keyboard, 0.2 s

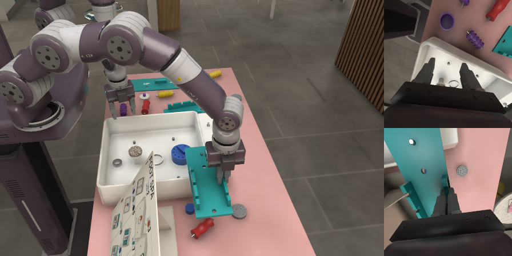R 84 665 556, 0 100 1, 99 0 14, 8. L -254 719 912, 0 100 0, 92 0 40, 61. Base. Camera 1637, 0 66 75, 100 0 0

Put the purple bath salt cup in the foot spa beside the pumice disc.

R> x7 L> a14 f3 w27 e5
